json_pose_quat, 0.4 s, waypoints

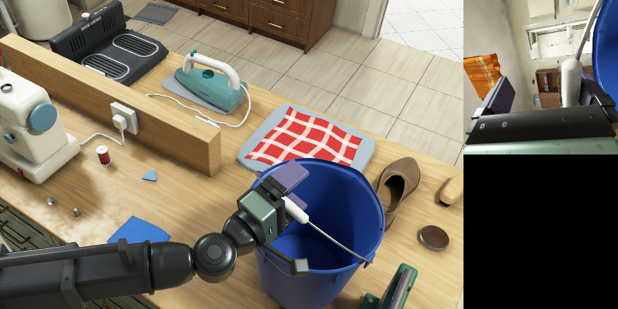R 524 555 397, 27 95 14, 4 13 -99, 94. Camera 688 106 995, -37 56 -74, 84 55 0
{"arm": {"position": [0.524, 0.555, 0.397], "rotation": [0.748, -0.650, 0.089, -0.101], "gripper": 0.094}}

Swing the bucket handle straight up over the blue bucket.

{"arm": {"position": [0.530, 0.578, 0.412], "rotation": [0.772, -0.622, 0.085, -0.105]}}
